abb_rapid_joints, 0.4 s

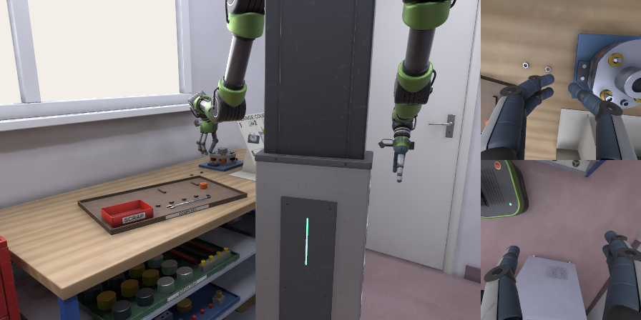R joints 0 39 37 0 -116 0, 600 -220 45, 0 0 -100, 100 0 0, 126, tips 0 -75 146, 12 74 147, -12 74 147. L joints 44 24 71 32 -74 113, 534 589 100, -1 10 -99, 95 -32 -4, 21, tips 0 20 146, 12 -19 147, -12 -18 147. Torso joints 816. Base. Camera -929 -129 436, 91 35 -23, 35 -94 -1
T_ROB_R: MoveAbsJ [0.0,39.1,36.6,0.0,-115.7,0.0], vmax, fine, tool0;
T_ROB_R: g_MoveTo 126.1;
T_ROB_R: Set_thumb [0.0,-74.9,145.6];
T_ROB_R: Set_index [11.5,73.6,146.7];
T_ROB_R: Set_middle [-11.5,73.6,146.7];
T_ROB_L: MoveAbsJ [43.6,24.2,71.3,32.0,-74.1,112.7], vmax, fine, tool0;
T_ROB_L: g_MoveTo 21.4;
T_ROB_L: Set_thumb [0.0,20.1,145.5];
T_ROB_L: Set_index [11.5,-18.6,146.6];
T_ROB_L: Set_middle [-11.5,-18.3,146.7];
Set_torso [815.9];
Set_base [0.0,0.0,0.0];

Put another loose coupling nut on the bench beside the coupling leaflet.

T_ROB_R: MoveAbsJ [0.0,38.9,37.1,0.0,-115.9,0.0], vmax, fine, tool0;
T_ROB_L: MoveAbsJ [37.1,29.9,64.4,33.4,-71.3,120.9], vmax, fine, tool0;
T_ROB_L: g_MoveTo 21.6;
T_ROB_L: Set_thumb [0.0,20.4,145.6];
T_ROB_L: Set_index [11.5,-18.5,146.7];
T_ROB_L: Set_middle [-11.5,-18.7,146.8];
Set_base [0.1,0.0,0.0];
